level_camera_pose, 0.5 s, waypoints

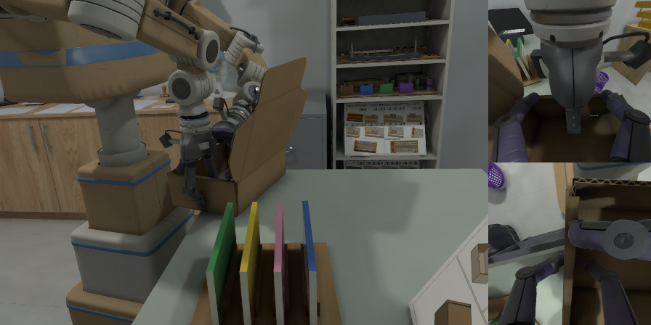R -108 344 759, 0 100 -1, 47 1 88, 5, tips 0 -12 144, 0 10 143. L -100 282 767, -42 43 -79, -88 0 47, 100, tips 0 59 146, 0 -58 147. Base. Camera 1169, -2 33 94, 100 7 0
R473586440500600499547501588005t500500500i500500500 L475570442458543421412500547100t500500500i500500500 B500500500

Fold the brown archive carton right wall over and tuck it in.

R473587440500600499547501588006t500499500i500501500 L475574442458545421412500547099t500498501
